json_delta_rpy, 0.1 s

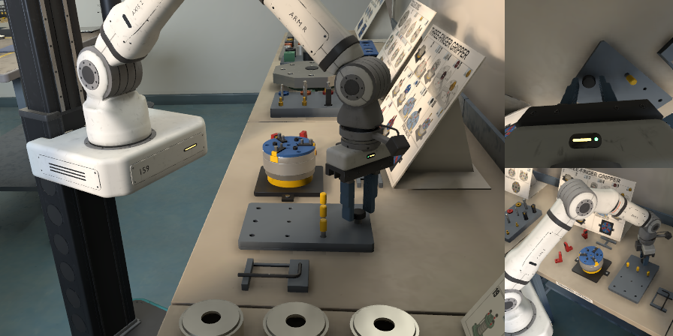R 663 -15 43, 0 0 -100, -39 -92 0, 38. Base. Camera 981 -771 468, -53 75 -39, 83 56 -5

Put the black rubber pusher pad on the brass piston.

{"arm": {"grip": 0.13}}
